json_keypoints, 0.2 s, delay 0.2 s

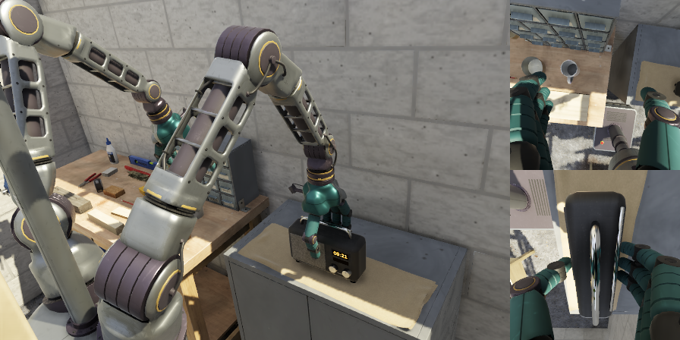R 676 -214 116, -1 -1 -100, 100 1 -1, 101, tips 0 -65 232, 37 64 235, 0 64 235, -37 64 235. L 645 365 308, 34 2 -94, 11 -99 2, 202, tips 0 120 232, 37 -117 235, 0 -117 235, -37 -117 235. Camera -234 -768 935, 67 60 -44, 61 -78 -13
{"right": {"points": [676.5, -212.9, 236.2, 615.4, -214.5, 116.6, 736.1, -213.0, 115.8], "thumb": [0.0, -65.3, 231.8], "index": [36.8, 63.6, 234.6], "middle": [0.0, 63.6, 234.8], "ring": [-36.8, 63.6, 234.8]}, "left": {"points": [604.3, 362.6, 421.3, 657.2, 254.9, 310.5, 632.0, 475.1, 306.3], "thumb": [0.0, 119.8, 231.6], "index": [36.8, -116.8, 234.5], "middle": [0.0, -116.8, 234.5], "ring": [-36.8, -116.8, 234.5]}}

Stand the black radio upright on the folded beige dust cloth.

{"right": {"points": [677.3, -214.1, 272.3, 607.0, -215.0, 152.6, 746.8, -213.3, 152.1], "thumb": [0.0, -76.9, 231.8], "index": [36.9, 74.6, 234.6], "middle": [0.0, 74.6, 234.8], "ring": [-36.9, 74.6, 234.8]}, "left": {"points": [604.8, 362.4, 421.2, 657.8, 254.8, 310.2, 632.5, 475.0, 306.1], "thumb": [0.0, 119.1, 231.6], "index": [36.8, -116.9, 234.5], "middle": [0.0, -116.9, 234.5], "ring": [-36.8, -116.9, 234.5]}}
